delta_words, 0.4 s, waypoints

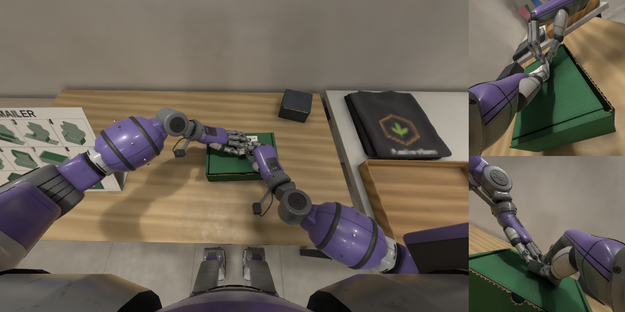R 48 495 271, -36 74 57, -11 -64 76, 0, tips 15 42 124, 21 54 125, 4 53 125, -12 46 121. L -51 550 310, 5 100 2, -97 6 -22, 32, tips 55 -104 74, 26 -144 96, 5 -157 97, -18 -146 96. Base. Head 0 62. Camera 1387, 0 88 47, 100 0 0

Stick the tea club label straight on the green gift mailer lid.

R right 1 up 4 near 4 tipaway 0 open 7t500493499i500507500m500507500r500510500 L left 3 down 8 near 2 tipnear 1 tipleft 3 close 14t500500499i502500498m498512512r500504505 B500500500 E496498
